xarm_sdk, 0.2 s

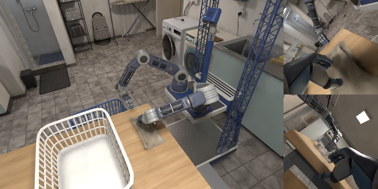R 692 -57 887, 0 71 -71, 0 71 71, 48, tips 13 9 105, 18 70 105, 4 70 106, -11 70 102. L 692 190 929, 1 -2 -100, -17 98 -2, 48, tips 13 -9 104, 18 -70 105, 3 -70 105, -10 -70 102. Camera 980 925 1825, -28 -73 -63, -91 41 -6
right.set_servo_cartesian([692.4, -56.9, 887.4, 135.1, 0.0, 179.9])
right.set_gripper_position(508)
right.move_thumb(12.8, 9.0, 104.7)
right.move_index(17.5, 69.6, 105.1)
right.move_middle(3.8, 70.0, 105.6)
right.move_ring(-10.7, 70.4, 102.3)
left.set_servo_cartesian([692.3, 189.9, 928.9, -178.7, 0.1, -170.0])
left.set_gripper_position(509)
left.move_thumb(12.6, -9.0, 104.3)
left.move_index(17.9, -69.9, 105.3)
left.move_middle(3.1, -69.9, 105.0)
left.move_ring(-10.1, -70.1, 102.2)

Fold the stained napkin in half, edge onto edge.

right.set_servo_cartesian([692.5, -57.0, 887.4, 135.2, 0.0, 179.9])
right.set_gripper_position(510)
right.move_thumb(12.6, 9.4, 105.1)
right.move_index(17.5, 70.2, 104.8)
right.move_ring(-10.6, 70.5, 102.3)
left.set_servo_cartesian([693.0, 189.8, 925.4, -178.7, 0.1, -170.2])
left.set_gripper_position(512)
left.move_thumb(12.6, -9.3, 104.3)
left.move_index(17.8, -69.9, 105.3)
left.move_middle(3.0, -69.6, 104.7)
left.move_ring(-10.1, -70.3, 102.2)
